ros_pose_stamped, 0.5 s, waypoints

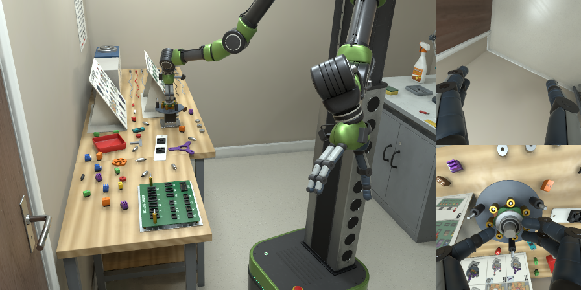R 436 -663 934, 0 0 -100, 29 96 0, 39, tips 0 -28 129, 12 28 131, -12 27 130. L 532 685 1184, 33 34 -88, -94 6 -33, 126, tips 0 75 145, 12 -74 147, -12 -74 147. Base. Camera 1101 1258 1654, -40 -81 -43, -90 44 1
right_pose: {position: {x: 0.4363, y: -0.6628, z: 0.9336}, orientation: {x: 0.147, y: 0.989, z: -0.001, w: 0.002}}
right_gripper: {position: 0.0387}
right_thumb: {thumb_x: 0.0000, thumb_y: -0.0282, thumb_z: 0.1293}
right_index: {index_x: 0.0115, index_y: 0.0279, index_z: 0.1309}
right_middle: {middle_x: -0.0115, middle_y: 0.0271, middle_z: 0.1303}
left_pose: {position: {x: 0.5317, y: 0.6854, z: 1.1844}, orientation: {x: -0.684, y: 0.686, z: 0.004, w: 0.248}}
left_gripper: {position: 0.1261}
left_thumb: {thumb_x: 0.0000, thumb_y: 0.0752, thumb_z: 0.1454}
left_index: {index_x: 0.0115, index_y: -0.0741, index_z: 0.1465}
left_middle: {middle_x: -0.0115, middle_y: -0.0741, middle_z: 0.1465}
base: {forward: 0.0000, left: 0.0000, turn_left: 0.000}

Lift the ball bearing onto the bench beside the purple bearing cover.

right_pose: {position: {x: 0.4367, y: -0.6619, z: 0.9225}, orientation: {x: 0.147, y: 0.989, z: -0.001, w: 0.002}}
right_gripper: {position: 0.0383}
right_thumb: {thumb_x: 0.0000, thumb_y: -0.0282, thumb_z: 0.1296}
right_index: {index_x: 0.0115, index_y: 0.0281, index_z: 0.1309}
right_middle: {middle_x: -0.0115, middle_y: 0.0264, middle_z: 0.1301}
left_pose: {position: {x: 0.5317, y: 0.6855, z: 1.1844}, orientation: {x: -0.685, y: 0.686, z: 0.003, w: 0.247}}
base: {forward: 0.0000, left: -0.0001, turn_left: 0.000}
